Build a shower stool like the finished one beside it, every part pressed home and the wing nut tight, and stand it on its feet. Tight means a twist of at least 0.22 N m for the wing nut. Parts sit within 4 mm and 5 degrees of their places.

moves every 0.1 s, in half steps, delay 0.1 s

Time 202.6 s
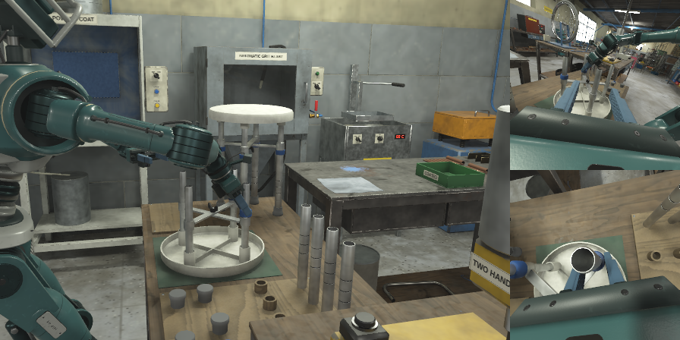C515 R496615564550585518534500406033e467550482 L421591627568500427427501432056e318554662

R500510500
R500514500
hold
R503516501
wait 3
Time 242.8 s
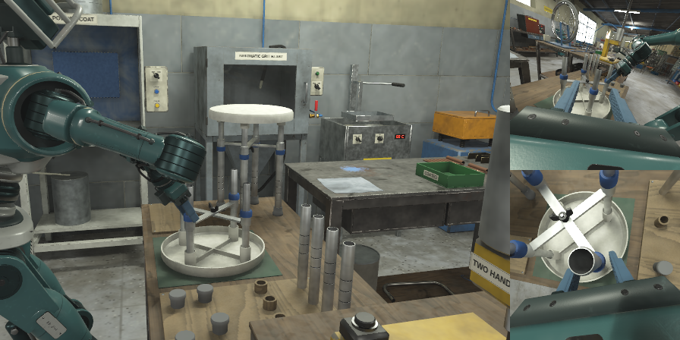C515 R457615555543585530557500418050e463554471 L421592627568500427427501432056e319553662

R500450500
R500434500
R499420498e505460497
R499418498
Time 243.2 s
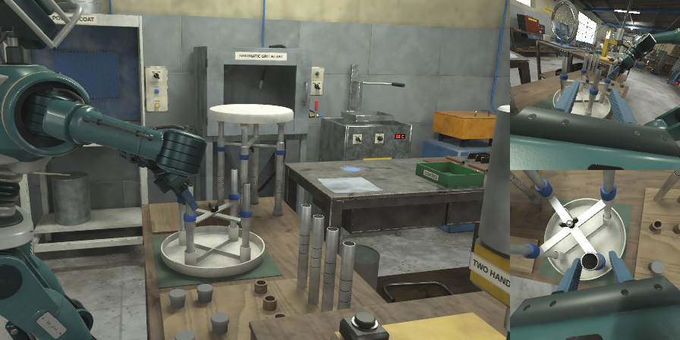C515 R457605555543585530557500418050e464550470 L421592627568500427427501432056e318553662

R502428499
R503444501
R501460502
R501474502
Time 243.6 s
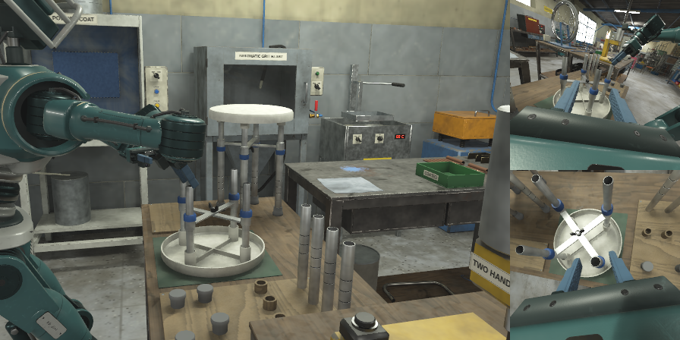C515 R457590554543585530557500418050e465543470 L421592627568500427427501432056e318553662

hold
hold
hold
hold
R500500500e500494500 Le499500498
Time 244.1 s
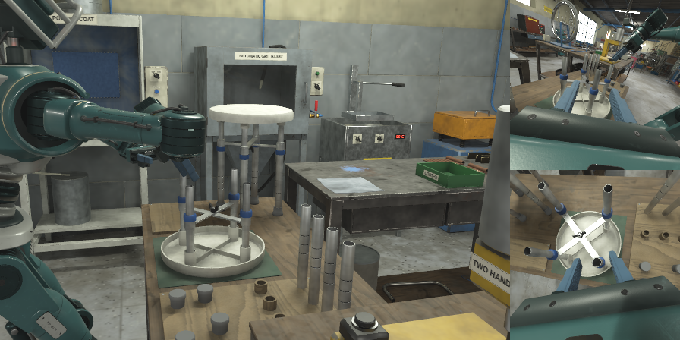C515 R457586555543585530557500418050e465541470 L421592627568500427427501432056e318553662

R500490500e500484500 L500490500e499490498
R500472500e500472500 L500474500e500474500
R500460500e500462500 L500460500e500462500
R500456500e500458500 L500456500e500458500
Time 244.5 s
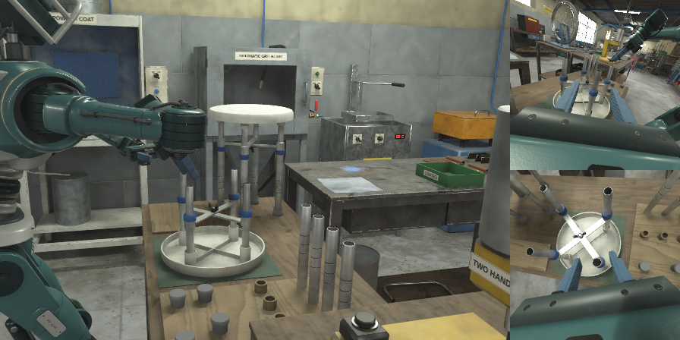C515 R457584555543585530557500418050e465538470 L421589627568500427427501432056e318551662

R500462500e500460500 L500462500e502460499
R500478500 L500478500
hold
hold
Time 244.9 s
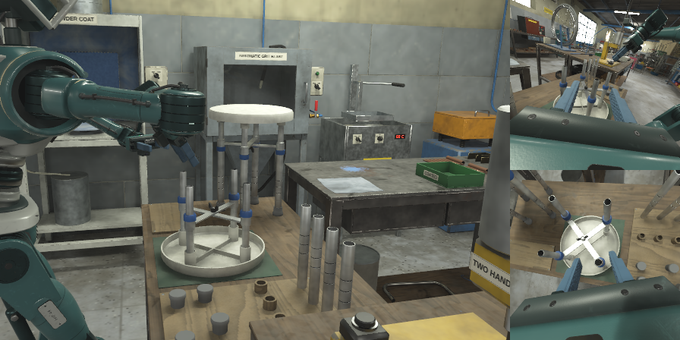C515 R457576555543585530557500418050e465530470 L421581627568500427427501432056e318543662

L500498500
hold
hold
B498498504
B495492515
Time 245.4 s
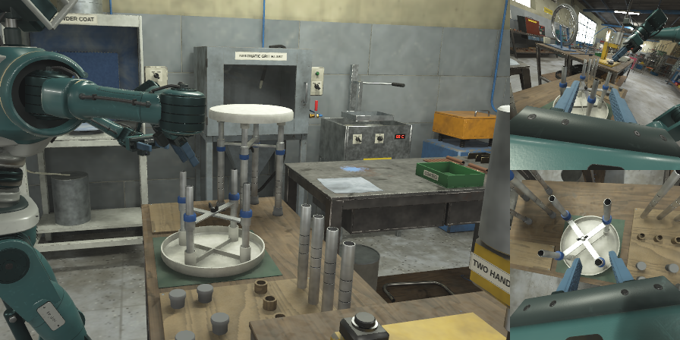C515 R457576555543585530557500418050e465530470 L421581627568500427427501432056e318543662

B492484530
B488476544
B486470555
R499500498 B485468559
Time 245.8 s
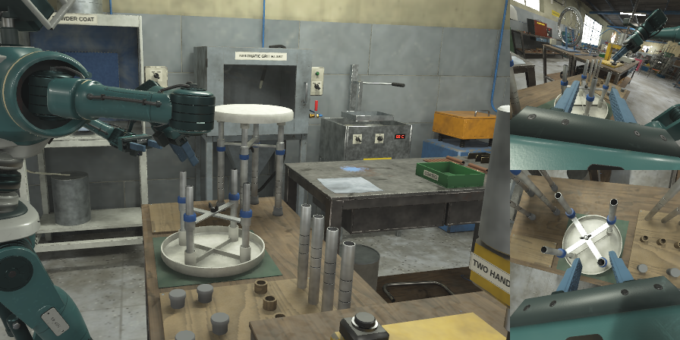C515 R456576557541585533564500423050e471530473 L414581626574500433433501426056e309543652

B485469558
B486473551
B489478540
B494487525
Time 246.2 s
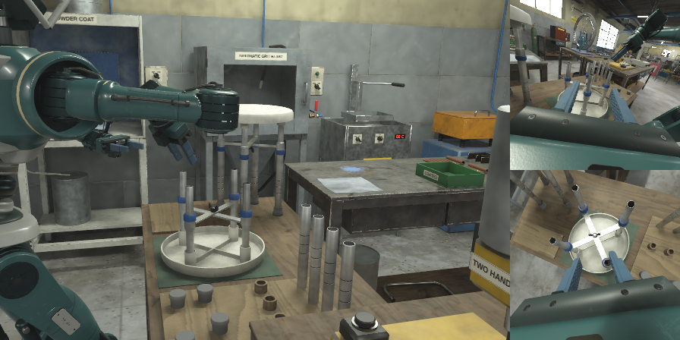C515 R453576560535585540576500435050e482530481 L400581621584500446446501416056e292543630

B498495511
hold
hold
hold
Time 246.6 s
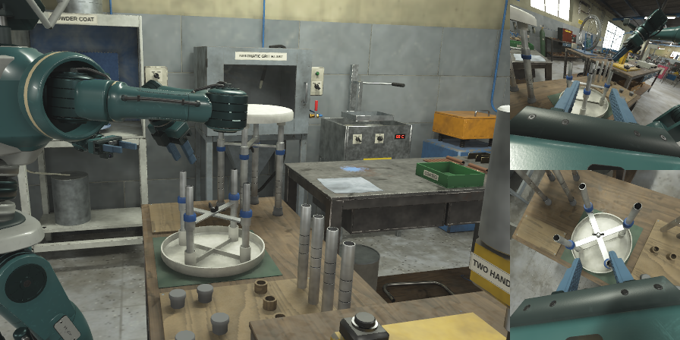C515 R452576562533585541579500438050e485530483 L397581620587500450450501413056e289543623

hold
hold
hold
R507500496498496501500
R515502494497490499500
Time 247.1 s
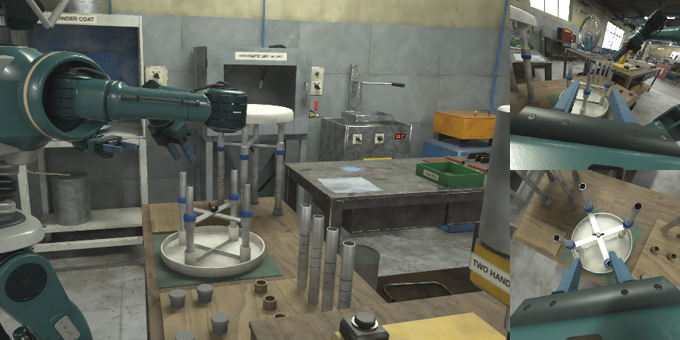C515 R452576561533585542579500438050e485530483 L397581620587500450450501413056e289543623

R525502491495486498500
R533504485492480498500
R543502482490474498500
R548502479490472498500
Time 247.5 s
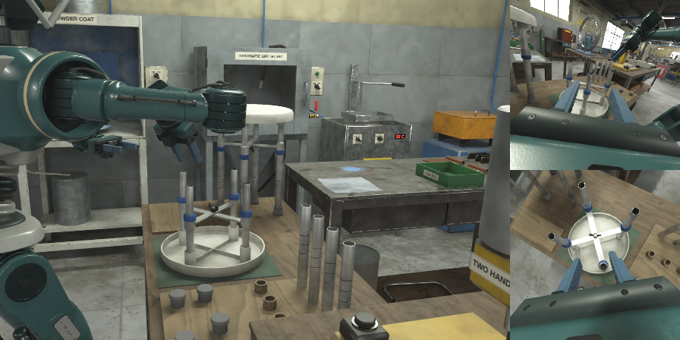C515 R457577560529586541585497447050e484530475 L397581620587500450450501413056e289543623

R551504480490470498500
R551506482487468498500
R553504481487468498500
R551504482489468497500
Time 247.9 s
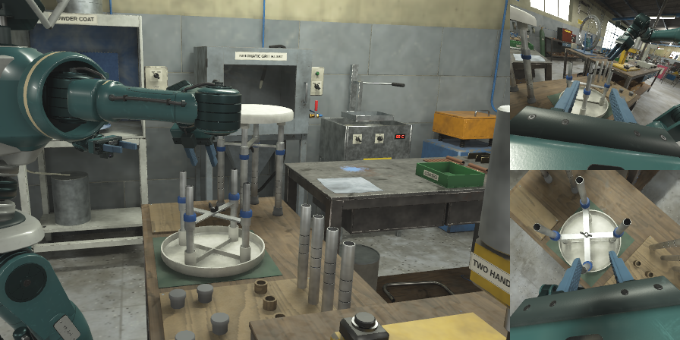C515 R468577555521589540594492467050e482528463 L397581620587500450450501413056e289543623

R551506480489470497500
R552506479487470498500
R553504481488468499500
R553502481487468498500
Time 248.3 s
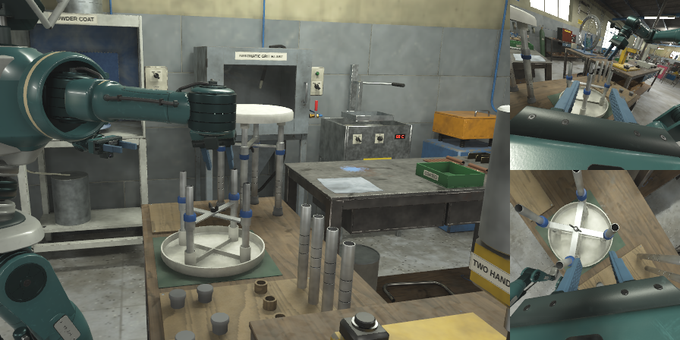C515 R479579551514592536599488490050e480528457 L397581620587500450450501413056e289543623

R552504479489468497500
R553504476489468497500
R552506475487470498500
R551504477487470498500
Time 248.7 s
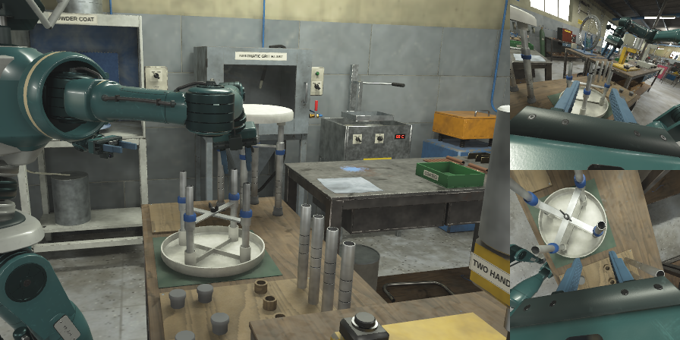C515 R491579547508595531598487515050e479528455 L397581620587500450450501413056e289543623

R551504477487468498500
R553504476489468497500
R554506478489468497500
R554506478487468498500e508494519
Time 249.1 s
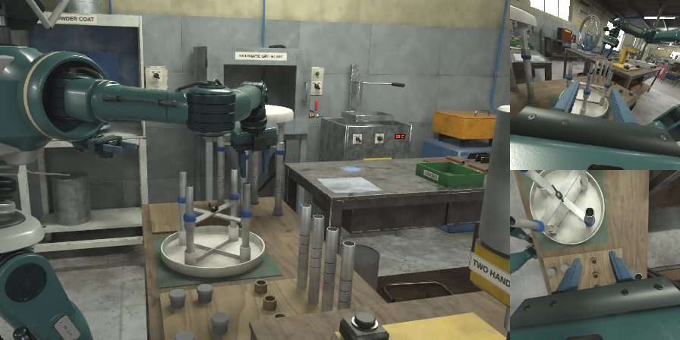C515 R502580542503597524592488538050e480528457 L397581620587500450450501413056e289543623

R556506477487470498500
R556504477487470498500
R553506476489468497500
R552504479489468497500
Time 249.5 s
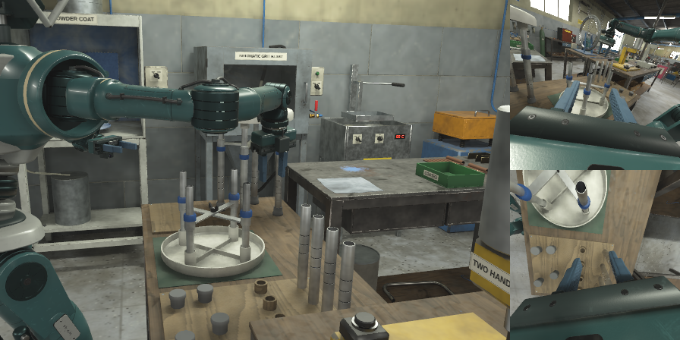C515 R514581537500599515580491559050e481527461 L397581620587500450450501413056e289543623

R553504476489470497500
R553504476487470498500
R551506477487470498500
R546514480489470497500
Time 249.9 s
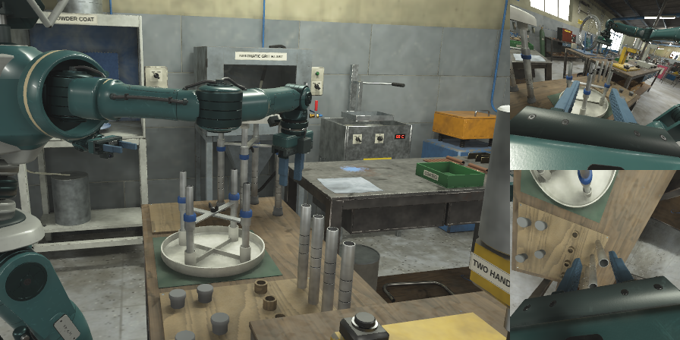C515 R525582532499600507564496576050e483528467 L397581620587500450450501413056e289543623

R536532483492478498500
R526552489495486498500
R515572494
R507582496
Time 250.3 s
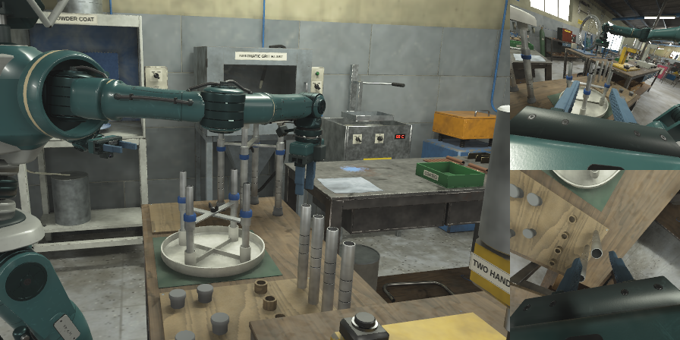C515 R533589529499600500550500586050e484529473 L397581620587500450450501413056e289543623

R504578498
R502566499e501514511
R498548501
R498532501
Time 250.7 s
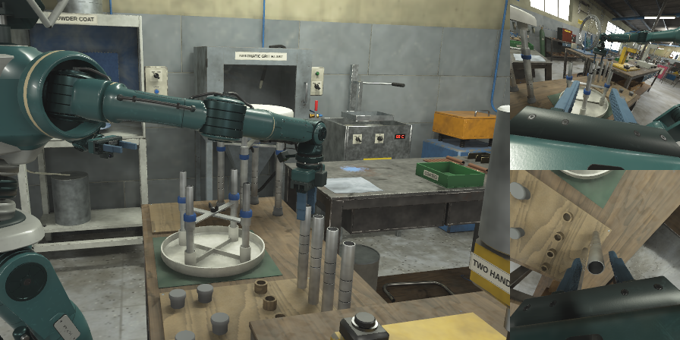C515 R534605529499600500550500587050e484534475 L397581620587500450450501413056e289543623

R498518501
hold
hold
hold
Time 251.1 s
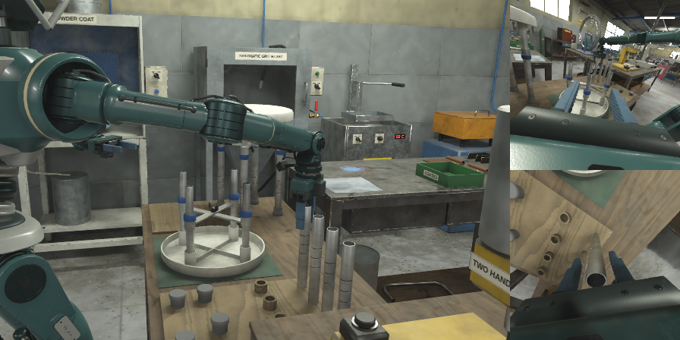C515 R534610529500600500550500587050e484536476 L397581620587500450450501413056e288544623

R501498502499500498460
R500498504499500498460
R498500505500500500460
R499500503501500502462
hold
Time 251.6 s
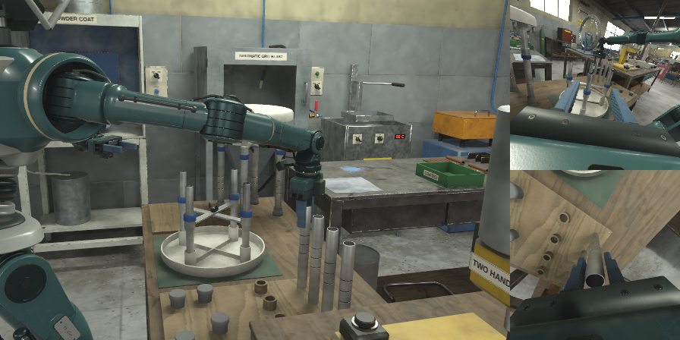C515 R534610530500600500550500587028e484535476 L397581620587500450450501413056e288544623

hold
hold
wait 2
R500486500
R500470500
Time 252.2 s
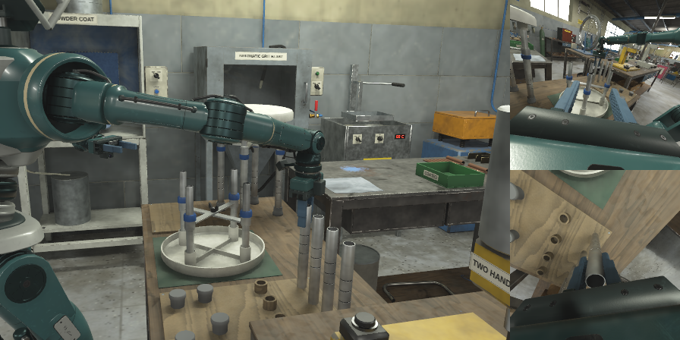C515 R534610530500600500550500587026e484536477 L397581620587500450450501413056e288544623

R498454501
R498442501
R498424501
R497412499
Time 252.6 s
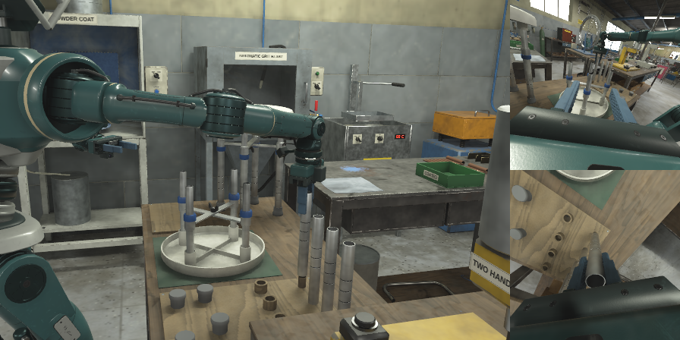C515 R534599530500600500550500587026e484532475 L397581620587500450450501413056e288544623

R499406498
R502404499
R503404501
R503406501
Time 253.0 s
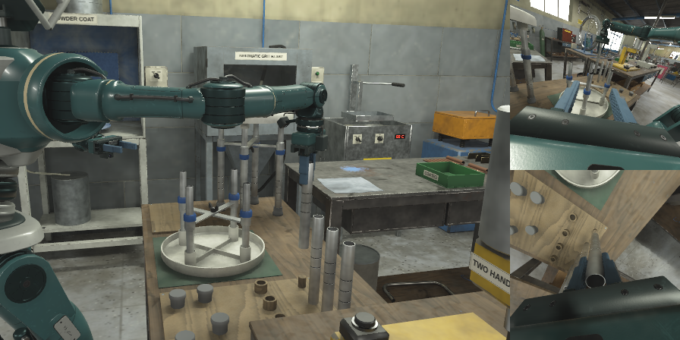C515 R534579529500600500550500587026e484527473 L397581620587500450450501413056e288544623

R500412504
R495420507
R490428515
R486434521
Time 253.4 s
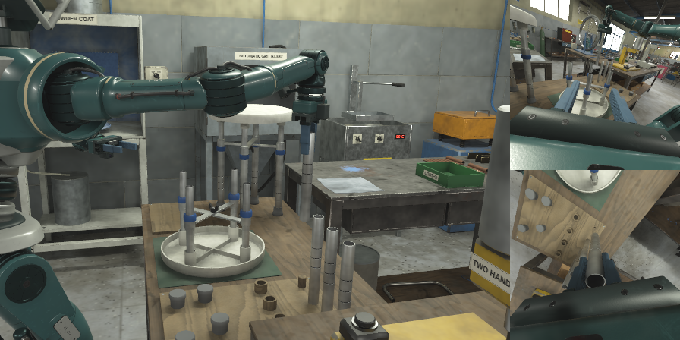C515 R533560530500600500550500587026e484521475 L397581620587500450450501413056e288544623

R482442530
R478448536
R473458544
R467466554
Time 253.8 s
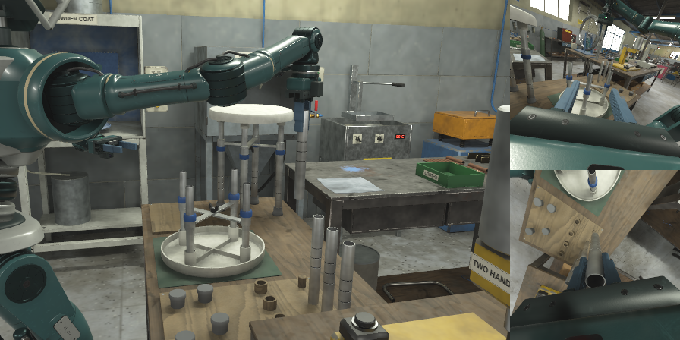C515 R529548537500600500550500587026e484516480 L397581620587500450450501413056e288544623

R462474561
R459482567e496482540
R456490571
R453494574
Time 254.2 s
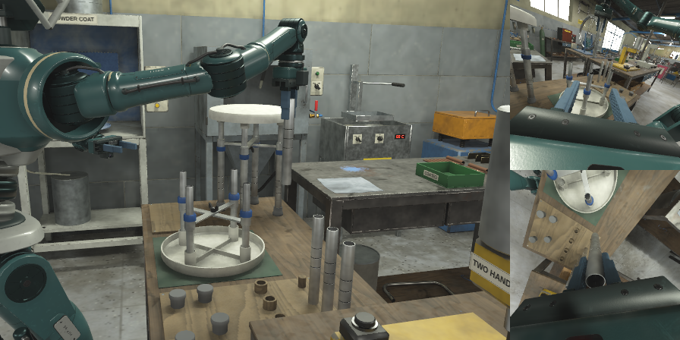C515 R521543550500600500550500587026e483513489 L397581620587500450450501413056e289543623

R453498577
R451500578
R451500578
R451500578
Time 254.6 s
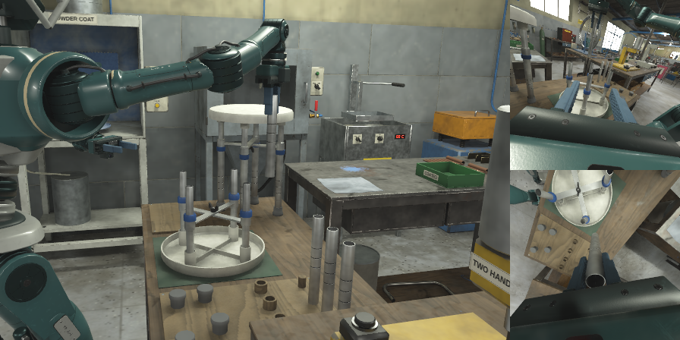C515 R510543567500600500550500587026e482511500 L397581620587500450450501413056e289543623

R450500576
R450498576
R452498575
R451498578
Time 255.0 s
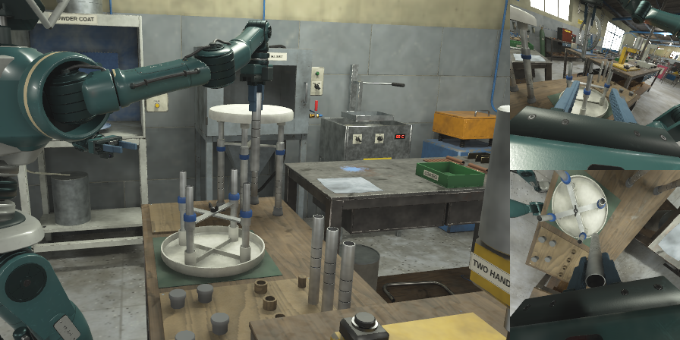C515 R499543583500600500550500587026e477510514 L397581620587500450450501413056e289543623

R449498579
R449500575
R455504565
R467508549
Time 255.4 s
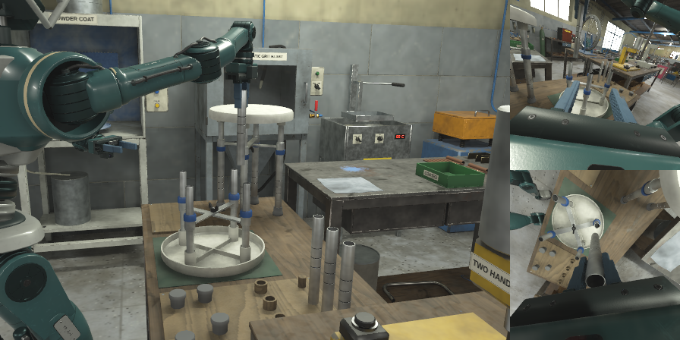C515 R488543600500600500550500587026e468509529 L397581620587500450450501413056e289543623

R483514527
R494520510
R499516503
hold
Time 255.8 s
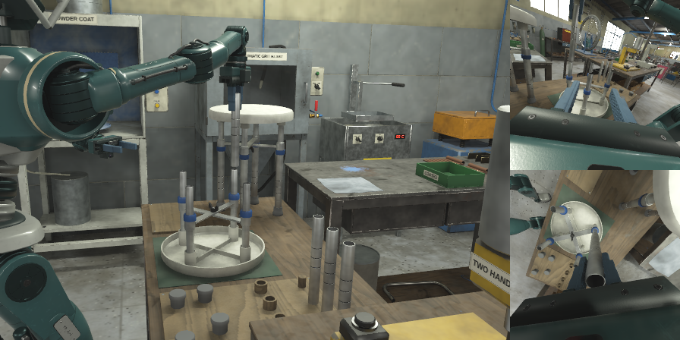C515 R485546605500600500550500587026e463509535 L397581620587500450450501413056e289543623

hold
hold
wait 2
R497500499
R498504501
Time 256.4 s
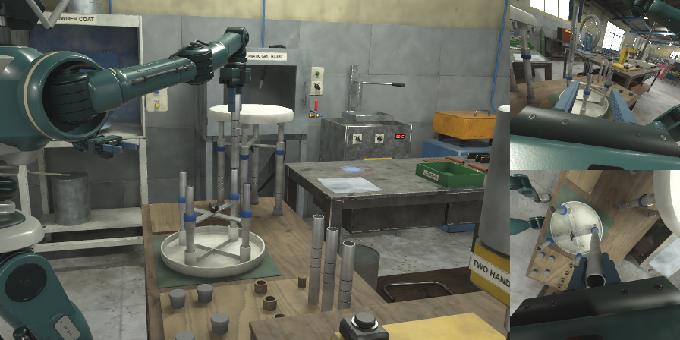C515 R485546605500600500550500587026e463510535 L397581620587500450450501413056e289543623

R500508500
R500510500
R500510500
R500508500
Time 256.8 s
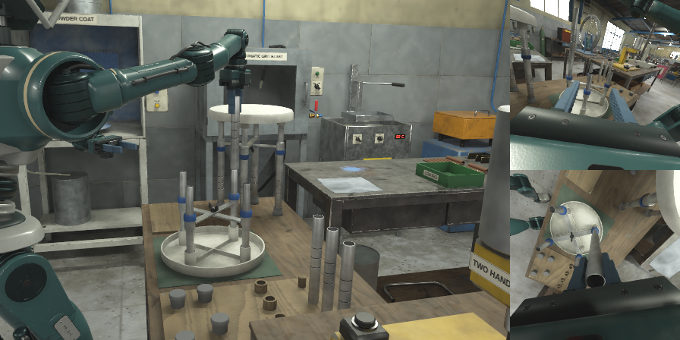C515 R485548605500600500550500587026e463511535 L397581620587500450450501413056e289543623

R500508500
R500508500
R502506499
R502506499
